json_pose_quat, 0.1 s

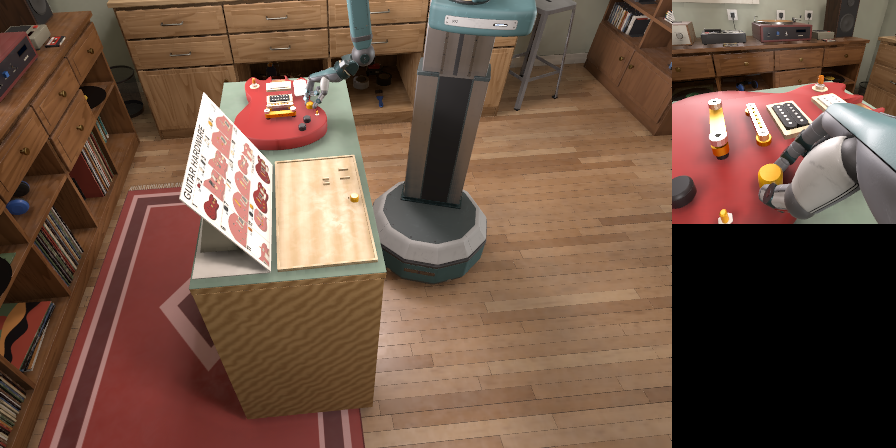R 268 -461 918, 60 -24 -76, -33 -94 3, 9, tips 16 30 124, 16 62 125, 7 45 63. Base. Camera 1562 -25 1728, -67 -19 -72, -25 97 -2
{"arm": {"position": [0.268, -0.461, 0.918], "rotation": [0.073, 0.926, -0.153, 0.337], "gripper": 0.009, "thumb": [0.016, 0.030, 0.124], "index": [0.016, 0.062, 0.125], "middle": [0.007, 0.045, 0.063]}, "base": [0.000, 0.000, 0.000]}

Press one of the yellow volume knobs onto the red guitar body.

{"arm": {"position": [0.268, -0.462, 0.919], "rotation": [0.072, 0.927, -0.153, 0.335], "gripper": 0.000, "thumb": [0.017, 0.044, 0.121], "index": [0.017, 0.049, 0.122], "middle": [0.007, 0.045, 0.064]}}
